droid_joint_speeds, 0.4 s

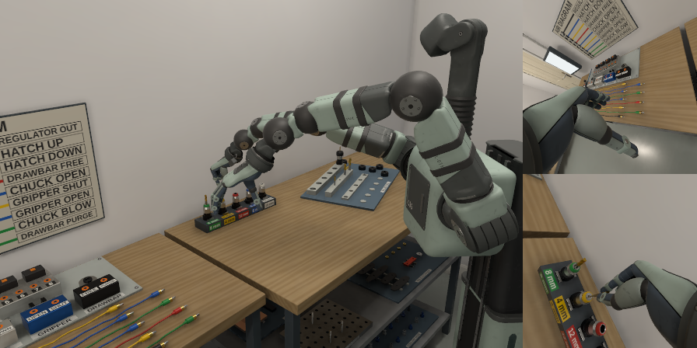R joints 114 9 -44 54 -32 -19 32, 665 -459 997, -1 0 -100, 91 -42 -1, 0, tips 12 30 105, 14 42 105, 5 37 59, -8 35 52. L joints 154 1 32 91 32 -26 0, 570 72 1155, 0 0 -100, -100 0 0, 81, tips 13 10 103, 18 -89 104, 3 -89 105, -11 -90 102. Torso joints 742. Base. Camera 508 998 1579, 1 -94 -35, -100 0 -3

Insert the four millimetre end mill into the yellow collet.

[-0.03, 0.02, 0.01, -0.05, 0.01, -0.01, 0.00, 1.00, 0.000, 0.000, 0.000, 0.000, 0.000, 0.000, 0.000, 0.000, 0.000, 0.000, 0.000, 0.000, 0.00, 0.00, 0.00, 0.00, 0.00, 0.00, 0.00, 0.00, 0.000, 0.000, 0.000, 0.000, 0.000, 0.000, 0.000, 0.000, 0.000, 0.000, 0.000, 0.000, 0.000, 0.000, 0.000, 0.000]
